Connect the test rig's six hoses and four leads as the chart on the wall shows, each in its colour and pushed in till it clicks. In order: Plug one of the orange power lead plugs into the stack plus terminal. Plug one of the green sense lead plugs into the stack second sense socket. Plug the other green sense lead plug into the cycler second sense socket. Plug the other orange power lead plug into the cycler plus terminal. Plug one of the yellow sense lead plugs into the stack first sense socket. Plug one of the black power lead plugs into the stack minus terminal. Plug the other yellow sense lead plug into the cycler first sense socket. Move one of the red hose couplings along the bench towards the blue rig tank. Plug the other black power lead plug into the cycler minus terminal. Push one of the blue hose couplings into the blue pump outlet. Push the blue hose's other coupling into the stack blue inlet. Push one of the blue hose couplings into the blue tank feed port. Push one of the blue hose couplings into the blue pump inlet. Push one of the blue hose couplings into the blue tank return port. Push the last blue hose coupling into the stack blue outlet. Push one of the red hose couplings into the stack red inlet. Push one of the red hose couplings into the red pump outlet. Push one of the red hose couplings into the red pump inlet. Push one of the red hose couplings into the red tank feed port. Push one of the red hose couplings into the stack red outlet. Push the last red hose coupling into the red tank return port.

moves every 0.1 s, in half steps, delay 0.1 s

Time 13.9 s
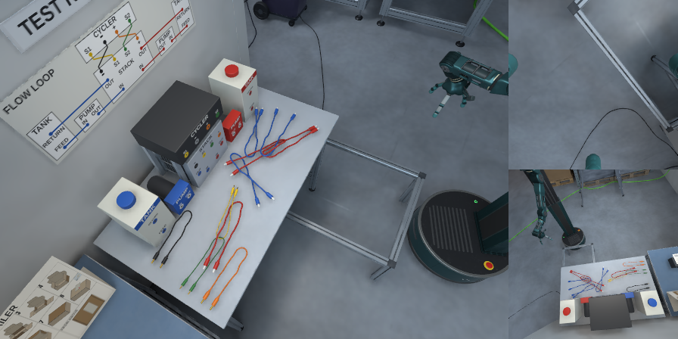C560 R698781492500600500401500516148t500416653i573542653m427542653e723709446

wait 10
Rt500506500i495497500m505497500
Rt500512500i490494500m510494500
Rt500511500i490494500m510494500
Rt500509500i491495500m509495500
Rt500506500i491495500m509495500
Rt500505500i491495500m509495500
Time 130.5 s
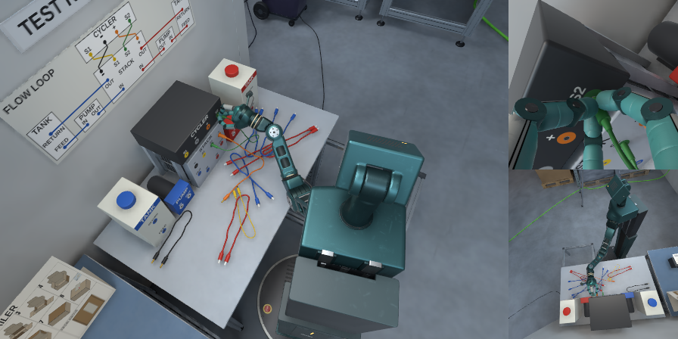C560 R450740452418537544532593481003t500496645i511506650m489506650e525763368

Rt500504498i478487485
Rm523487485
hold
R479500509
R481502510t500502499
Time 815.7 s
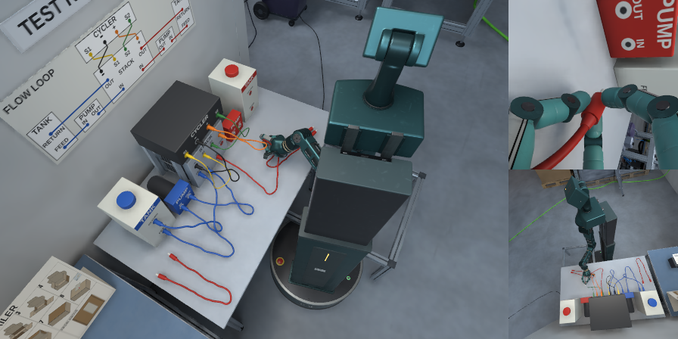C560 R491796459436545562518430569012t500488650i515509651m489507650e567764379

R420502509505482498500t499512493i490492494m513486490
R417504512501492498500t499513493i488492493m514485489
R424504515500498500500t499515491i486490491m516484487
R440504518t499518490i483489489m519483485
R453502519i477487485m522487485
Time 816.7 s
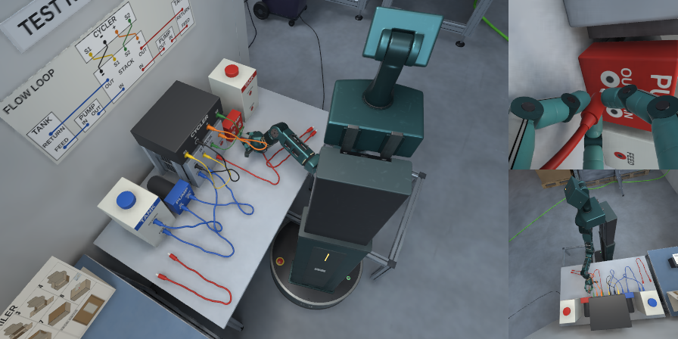C560 R466798464429543556509427568012t500488651i515509651m488507650e553762395

hold
hold
R490502505498496499500
R481502512496492499500
R480500514496492499500
R486500510
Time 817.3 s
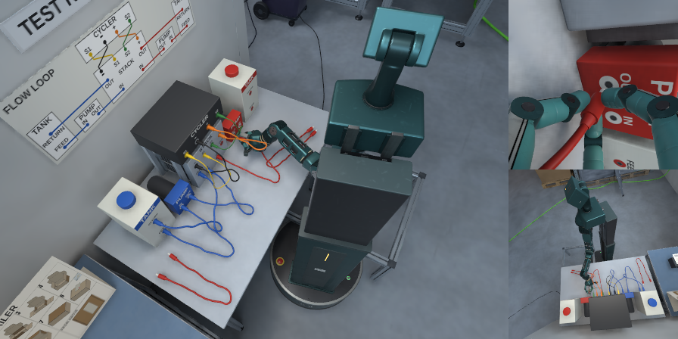C560 R464798466427544553507428569012t500488651i515509651m488507651e551761397

R489500507
R490500505
R489498507
R489498507
hold
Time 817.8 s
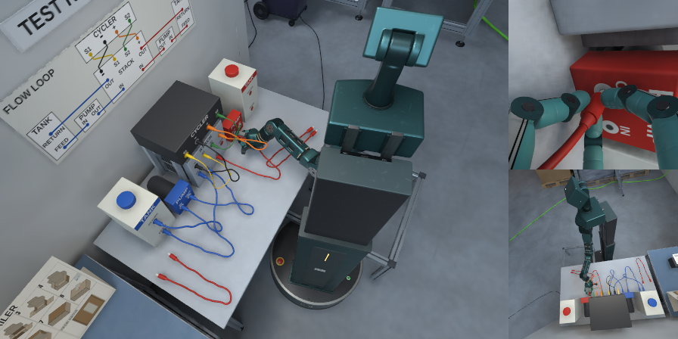C560 R461798467427544552506429570012t500488651i515509650m488507650e548760401

Rt500515492i483490490m518489489
Rt500517491i481489488m521488487
Rt500519489i478487486m523487484
Rt500522487i475485482m526485480
R497502503505496510500t500524485i472484479m529483477
R497504503508492518500t500524484i471483478m530483476
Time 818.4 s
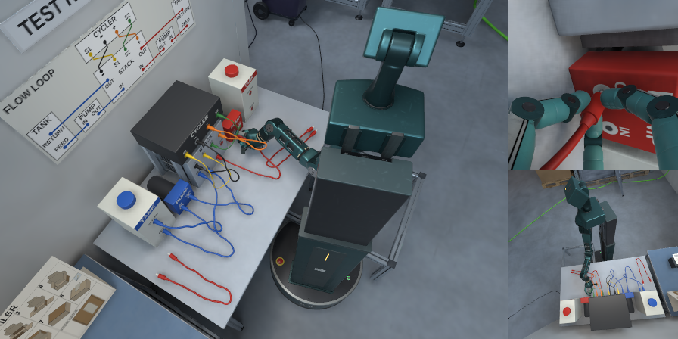C560 R460798467427545552506429570011t500488651i515508650m489507650e548760401

R499502504509490521500
R497500503509492521500
R492498505
R485496507504498506500
R479496509
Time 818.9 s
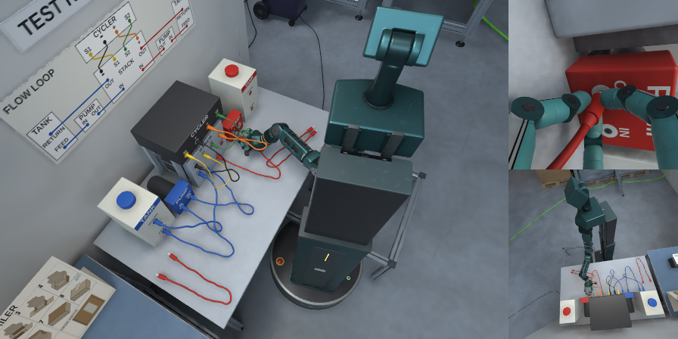C560 R460799468418530549513426566011t500489651i514508650m489506650e550761400

R479496511
R475494514
R471494515
R472496513
R472496511
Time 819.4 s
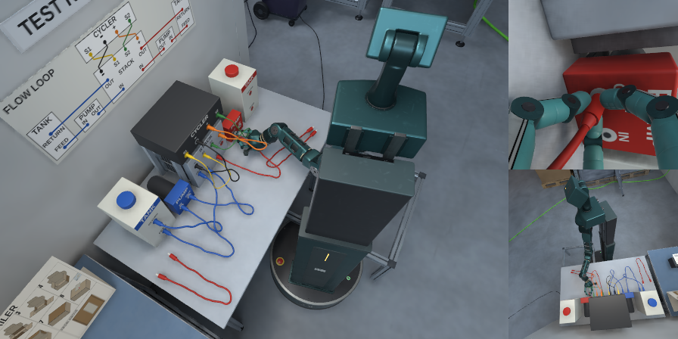C560 R459799469418529549513425565010t500489650i514508650m489506649e549760401

R472494511
R474492512
R481492512
R482492513
R482494515
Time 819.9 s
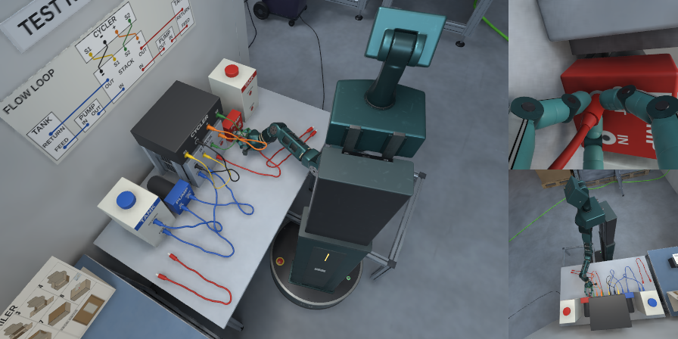C560 R458798469418529549513425565010t500489650i514508649m489506649e549760402

R482496515
R482498515
R481500512
R479500509
hold
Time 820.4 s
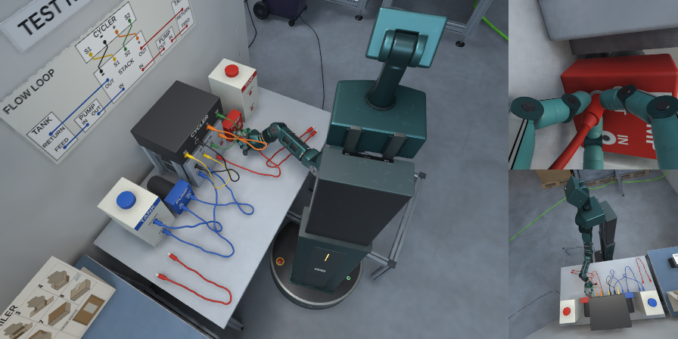C560 R458799469418529549513425565010t500489650i514508649m489506649e548760402

R479498509
R479496509
hold
R481496512
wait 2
R487498506
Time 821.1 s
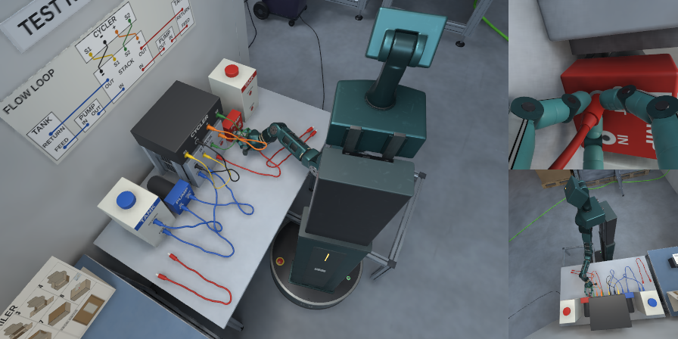C560 R458799469418529549513425565010t500489650i514508649m489506649e548760402

R495498502
R501500498
R506500496
R507500494
hold
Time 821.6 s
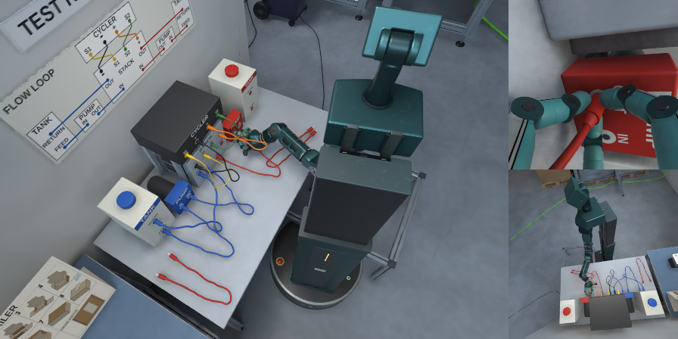C560 R458799469418528549513425565011t500489650i514508650m489506650e550760401

hold
R503500497t500528481i467481472m533481471
R501502498t500522486i473484480m527484479
R500502500t500508496i490494495m510494495
Rt500499500i501500500m500500501
Rt500499500m499500500
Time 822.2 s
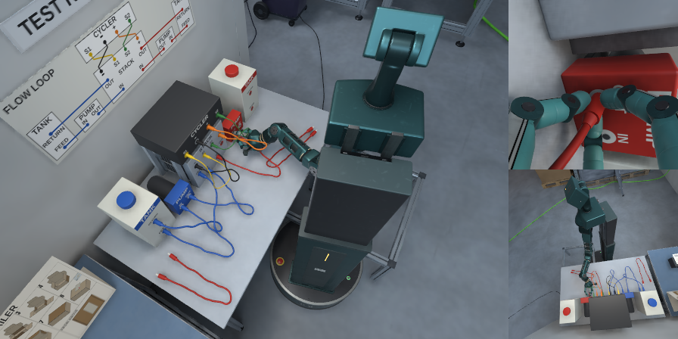C560 R459799469418528549513425565012t500488651i515508650m488507650e549760401

Rt500499500i501501500m499501500
R498500499t500498499i502501500m499501499
Rt500498499i502501500m498501499
Ri502501500
R501500498t500499500i502501501
R515492488i502501501
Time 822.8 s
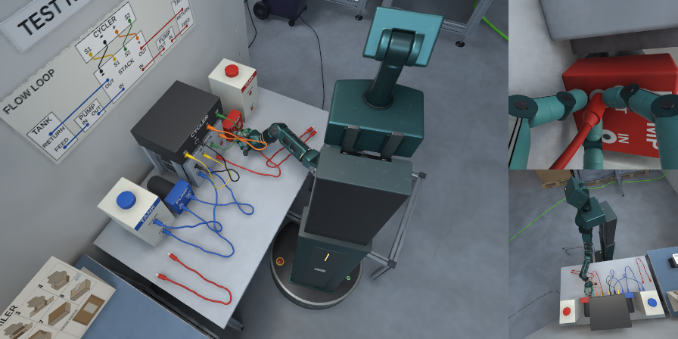C560 R459799469418529549513425565018t500484650i517510650m485508650e549760401

R530484477
R545480472i499500500
R553480473i498499500m501499500
R560484477t500497501m499501501
R561488484t500495502i500500501m497501502
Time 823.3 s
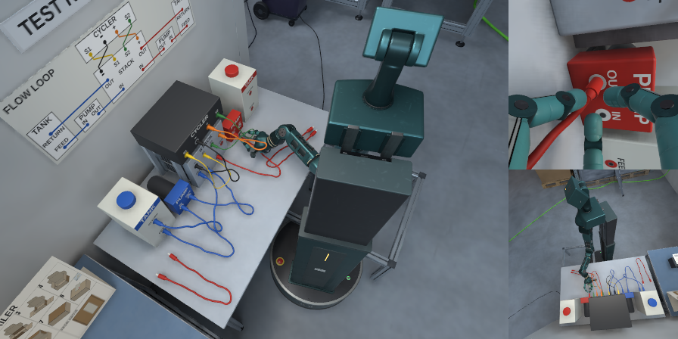C560 R469795463418529549513425565019t500484651i517510651m485509650e556763394

R563490491t500494502i502501502m497502502
R562490500t500495501
R558492517m498501501
R552492532t500499500
R546492543t500501500
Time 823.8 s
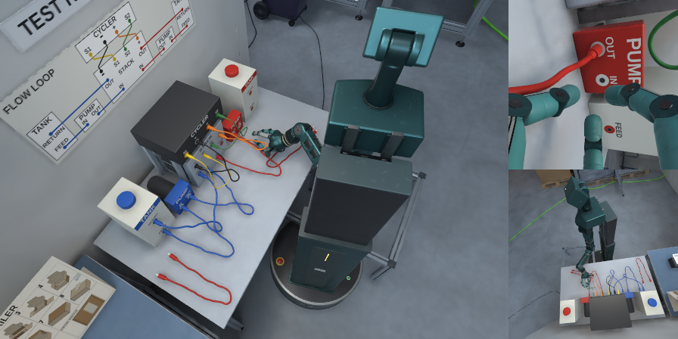C560 R485792463418529549513425565028t500476652i519511653m482511652e562764386

R544492548
R544492548
R544492548
R544492548
R542492548
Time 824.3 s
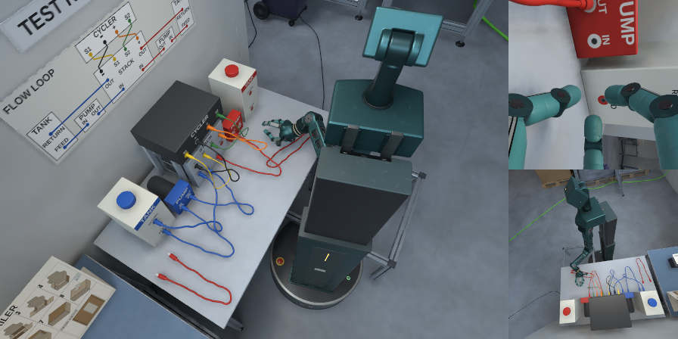C560 R496790476418528549513425565027t500478652i519511653m481511652e562763394

R536494541
R529496532
R517498517
R506498507
hold
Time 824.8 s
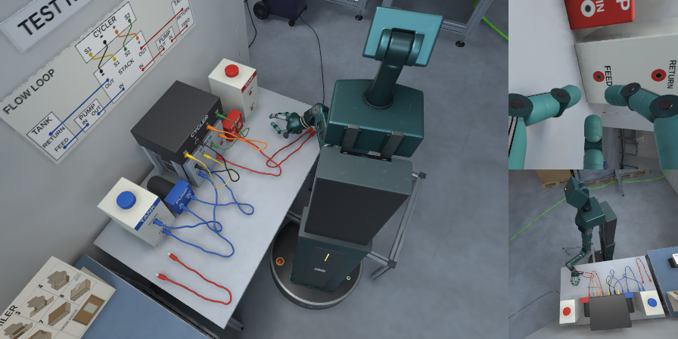C560 R504789484418528549513425565027t500478652i519511653m481511652e562762401

hold
hold
R508500496495514496500
R516498491489528490500i501501500m499501500
R525494486484542486500
R529494485478550483500
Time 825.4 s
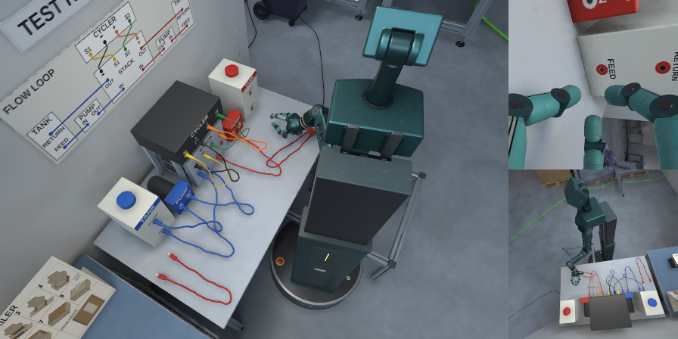C560 R506789483424533556517427566028t500478652i519511653m481511652e562762398

R532496484476556485500
R533496487473558488500
R535496487472558490500
R536496490471558491500
R536498490470558495500
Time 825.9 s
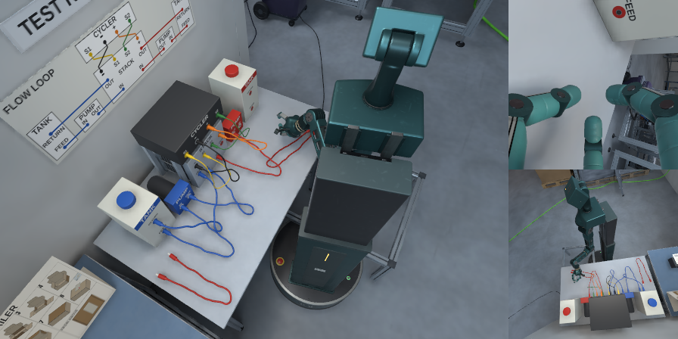C560 R515788480463556574541439567029t500478652i520511653m480512652e562764389

R536496490469558497500
R538496491470558500500
R540498491471558504500
R540498491470558506500
R542498490471558509500
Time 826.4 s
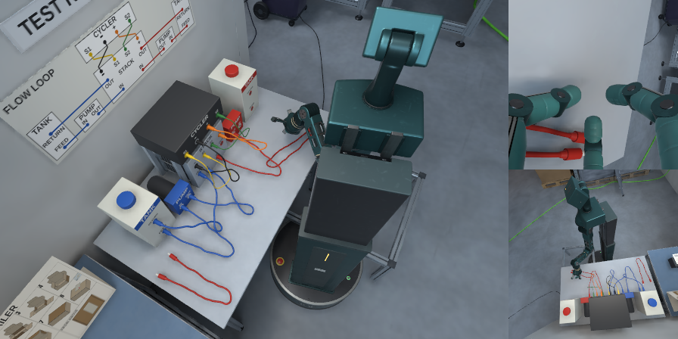C560 R526788477501576565572454552029t500478652i520511653m480512652e560763393

R544498491472558511500
R544500491473558516500
R544498491475556516500
R545500489476556519500
R545500487478556519500
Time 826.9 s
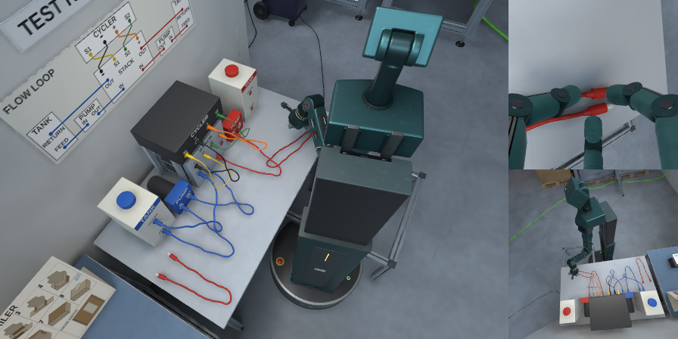C560 R538788474519591538595473516029t500478652i520511653m480512652e560762399

R543500488482554521500
R536498490487544517500
R526500493491530512500
R512500496495516507500
hold
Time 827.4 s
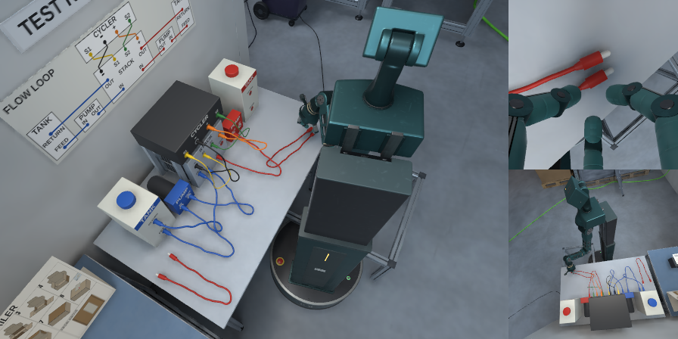C560 R548788471515598516597489478029t500478652i520511653m480512652e562762400

hold
R493514491510500491500t500503500i497498500m502499500
R487528484520500482500t500505500i495497500m504498500
R481540476527500474500t500505500m504498500
R479546475529498473500t500505500i495497500m504497500
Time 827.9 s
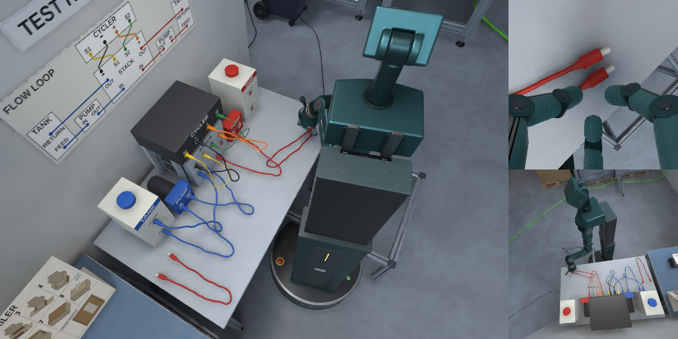C560 R547791469520596521596485475025t500480652i518510653m481511652e562763395

R484544481523498479500t500504500m504497500
R492540488513498488500t500503499i495497498m504497498
R497536497507500494500t500510495i487492493m513493493
R500530500503500499500t500500501i499500500m501499500
R500518500t500498502i503502502
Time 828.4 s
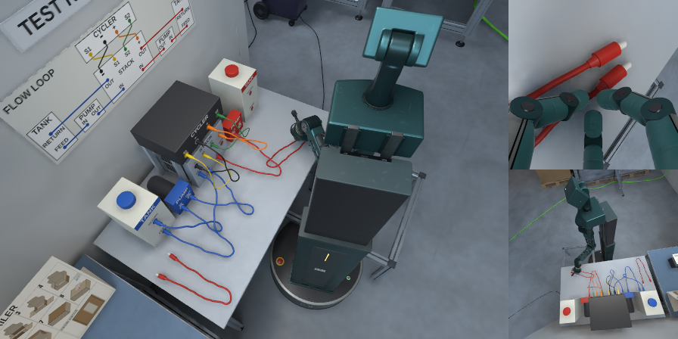C560 R544801466535586536592474472007t500488651i509505651m489506650e565764381

Rt500492502i509505503m492504503
R499502502t500486501i511506501m490506501
R498500506t500479500i513508500m487508500
R497500507t500474500i514508500m484509500
R497500507t500476500m485508500
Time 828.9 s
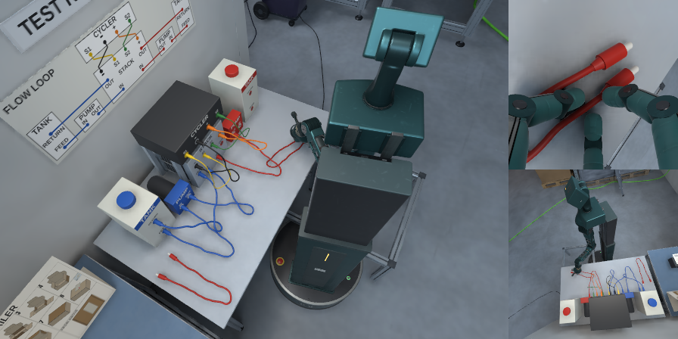C560 R544803466535586537593475472026t500479651i519511652m482511652e565764381

R497502507t500481501m488507501
R495504507m491505501
R495504507t500502501i489494496m508495498
R497504507t500520496i474485487m526485489
R497504509t500532489i463478476m539477477
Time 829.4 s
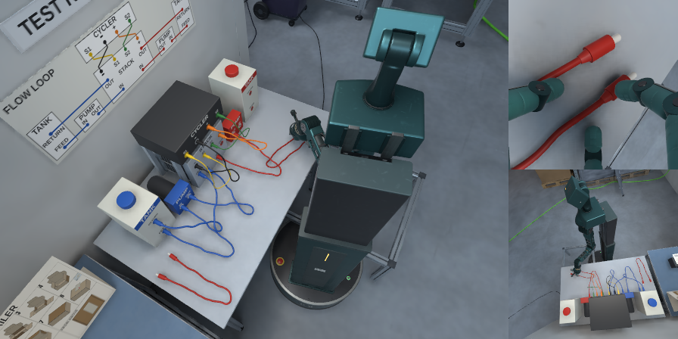C560 R543802468534586537593475472053t500461650i526515652m470518651e564764383

R498500510t500530488i470483479m533481479
R497498507t500487506i524514511m479512510
R498494506t500483511i516509512m486508511
R499480504t500490508m488507509
R500464504497500501500t500504500i497498500m502499501
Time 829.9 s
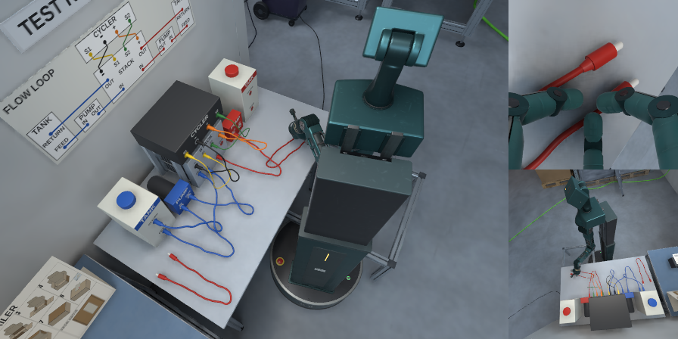C560 R542802470535586536593475472026t500475650i517510649m483510649e563764385

R499456515491498507500t500481503i500500501m499501501
R495452526484496513500t500457500m499500501
R492458540478492519500t500466500
R491466548475490523500t500489498
R492474544477492521500t500509499
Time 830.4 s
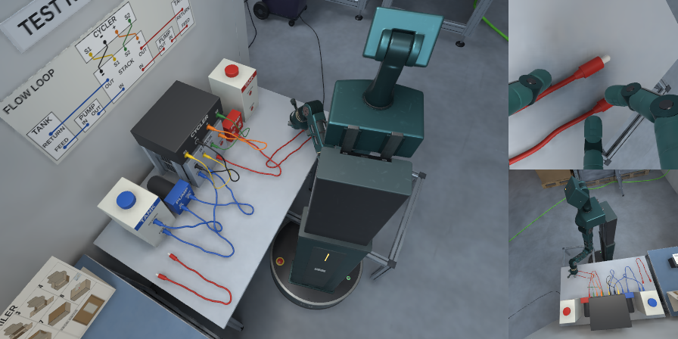C560 R541792475526592528595481477052t500442654i519511652m480511652e560762397

R494480532481496516500t500513500
R496490516488498508500t500512500
Rt500512500
Rt500512500
Rt500513500
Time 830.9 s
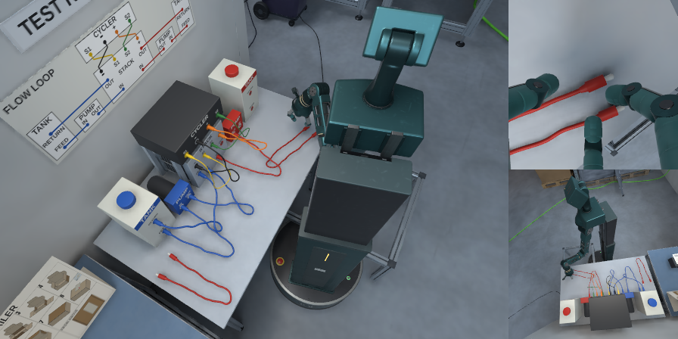C560 R539788481513598516598489483043t500456653i519511653m480511652e559759411

Rt500513500
Rt500513500
Rt500513495i484491492m516491492
Rt500503500i501500500m500500501
Rt500500501i503502501m497502501
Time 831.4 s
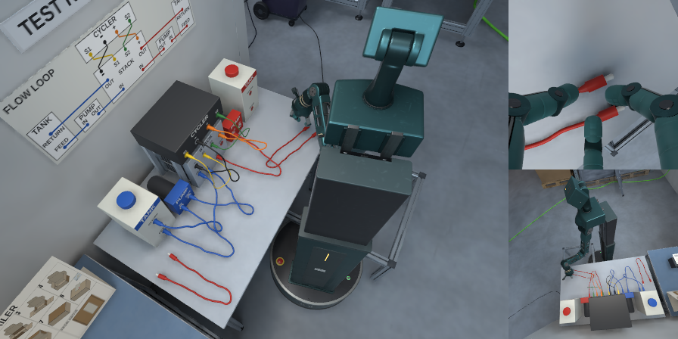C560 R539788481514598516598489483025t500477652i517510651m483510651e559759411

Rt500498502
hold
hold
hold
hold
R509522503500510500500
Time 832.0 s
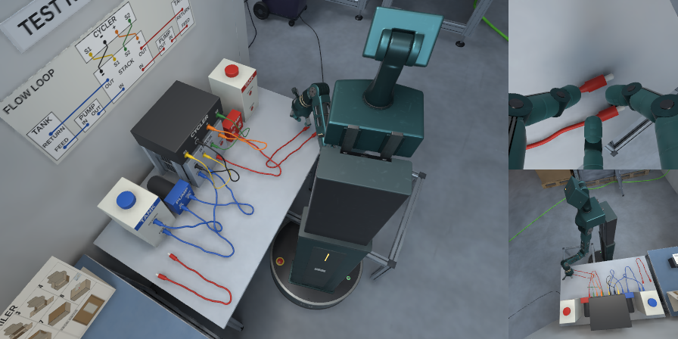C560 R539788481514598516598489483029t500477652i519511652m480511652e559759411

R518544504500518500500
R518556503500520500500
R516556504502516501500
R508552501502510501500
R504542500
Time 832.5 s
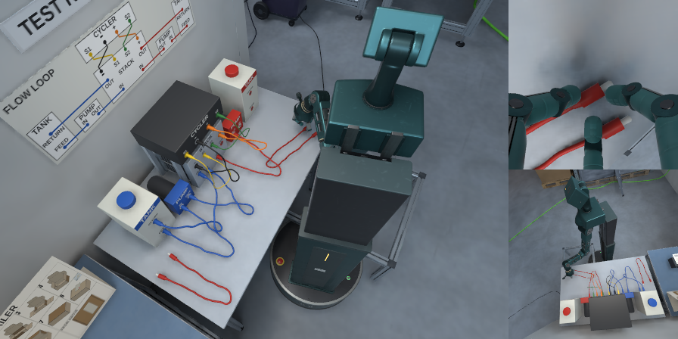C560 R543800482515598514595489470029t500477652i519511652m480511652e561760407

R500524500
Rt500503500m502499500
R497506497t500505500i499500500m504498500
R498506495501500498500
R498506495501500496500t500504500m504498500
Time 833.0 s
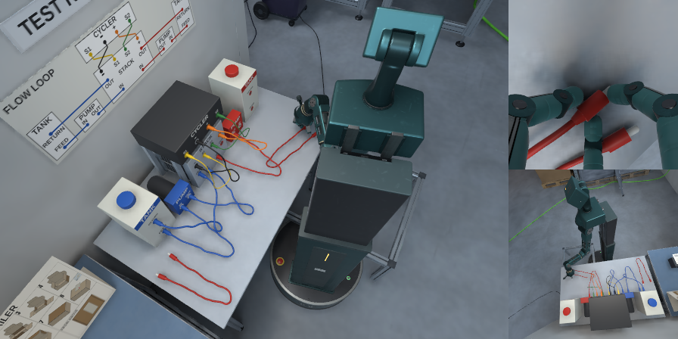C560 R543803482516598515595490469026t500481652i521512652m482510652e561761405

R498506495501500496500t500504500m504498500
Rt500499500m501499500
Rt500502499i495497498m503498498
Rt500505497i491495496m507496496
R499506497501500498500
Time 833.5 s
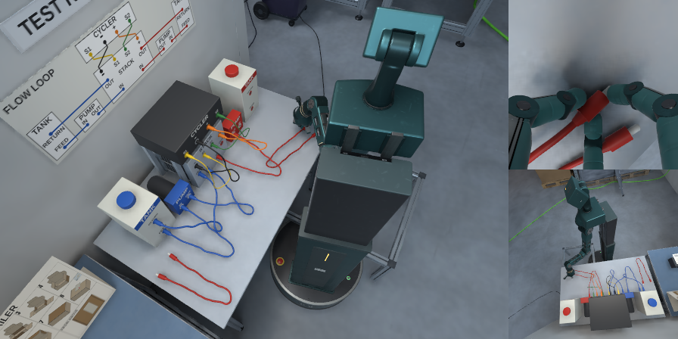C560 R543804482518597517594488469022t500483652i521512652m485509652e561761404

R499504497507500492500
R498504495513500483500
R496504494521500473500
R494504493527500467500
R495504492532500465500
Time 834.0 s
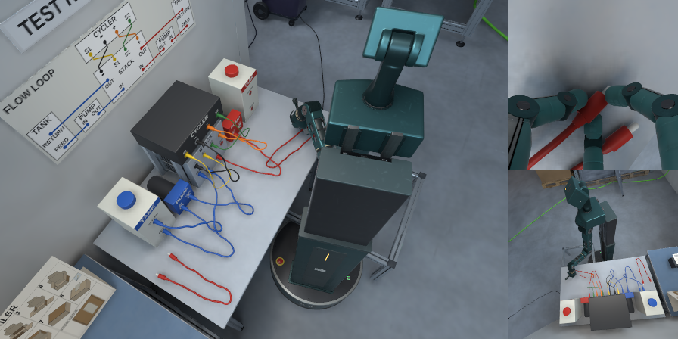C560 R542804482531591528592479467020t500485651i519511651m486508651e560762399

R496506492533500463500
R496506494530500464500
R496506494530500466500
R497504497525500473500
R497504497518500481500
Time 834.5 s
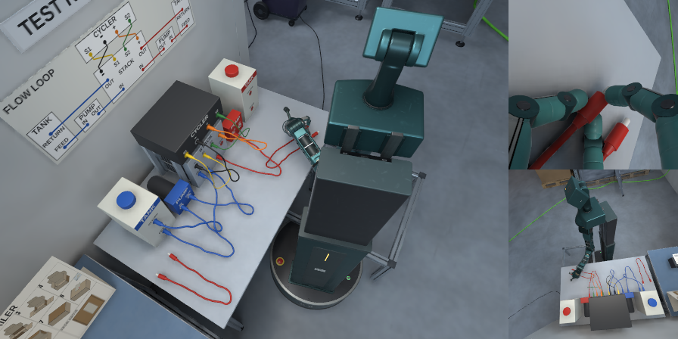C560 R542803481555566551583463458019t500485651i518511651m486508651e560763389

R498502499509500488500i498499500
Ri500500501m505496498
Ri499499500m505496497
Rt500502500i501501501m503497499
Rm502497498
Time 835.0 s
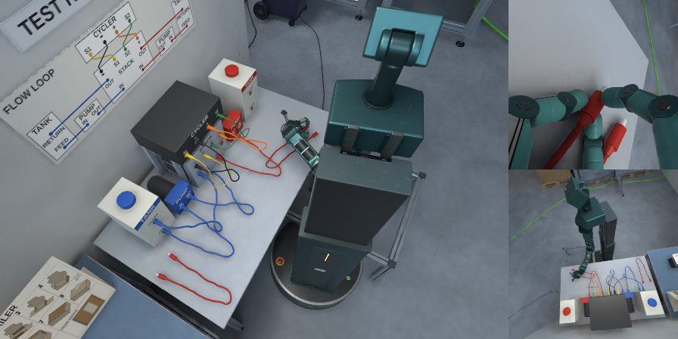C560 R542803481560558555580459456016t500485651i516509651m487508651e560763388

Rm502496498
Ri501500500m503496498
Rt500503499i499499500m504495499
Rm504495499
Ri499499500m504495498
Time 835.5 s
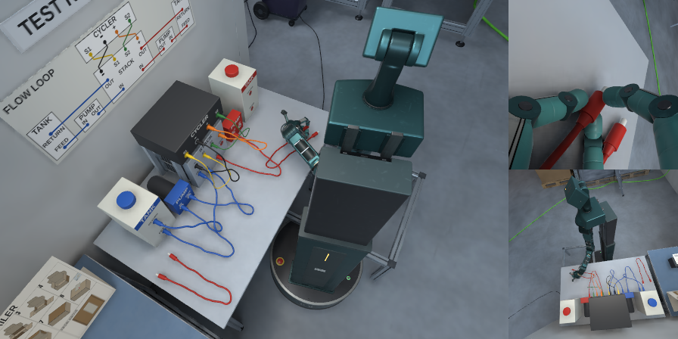C560 R542803481560559555580459456017t500485651i517510652m486508652e560763388

Rt500504498i499499499m504495497
Ri499499499m504494497
R500488500t499508496i493495496m509491494
R500472500500498500500t499513494i487492493m515487490
R492464499498486499500t499513493i487492493m516487489
